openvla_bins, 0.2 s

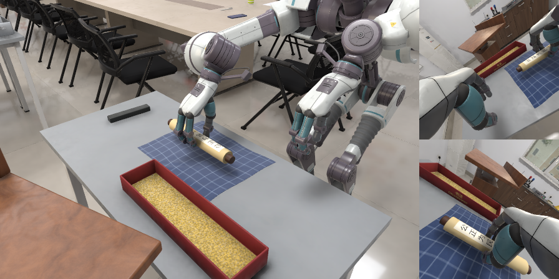R -34 -7 959, 2 84 54, -75 37 -54, 33, tips 22 29 153, 30 81 155, 6 82 154. L 246 2 801, 2 84 55, 76 -37 54, 44, tips 22 -26 153, 30 -91 155, 6 -90 155. Base. Camera 1363, -2 -84 -55

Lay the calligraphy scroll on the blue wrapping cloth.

133 137 133 128 128 128 39 128 128 128 128 128 128 128 128 128 128 128 128 128 128 128 95 128 128 128 128 128 128 128 128 128 128 128 128
